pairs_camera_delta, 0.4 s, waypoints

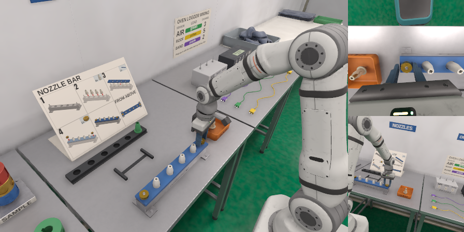R 110 97 928, -4 79 61, -56 49 -67, 36. Base. Camera 716, 4 -79 -61

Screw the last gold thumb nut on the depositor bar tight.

position x=+1 y=+0 z=-1 rotation rx=+2.5 ry=-45.5 rz=-35.4 | base forward=+0 left=+0 turn_left=+0.0
